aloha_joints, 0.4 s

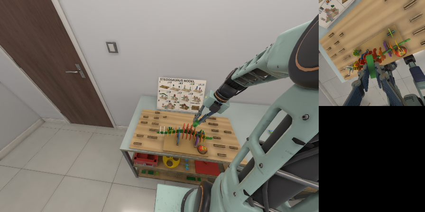R joints 19 9 3 119 20 56 -11, 414 -26 265, 5 29 -96, -27 -92 -29, 17. Torso joints 353. Base. Camera 2 145 734, 73 9 -68, 12 -99 0
[0.330, 0.150, 0.052, 2.074, 0.349, 0.983, -0.199, 0.12, 0.353, 0.000, 0.000, 0.000]

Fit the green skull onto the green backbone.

[0.376, 0.108, -0.008, 2.141, 0.408, 0.911, -0.060, 0.00, 0.353, 0.000, 0.000, 0.000]
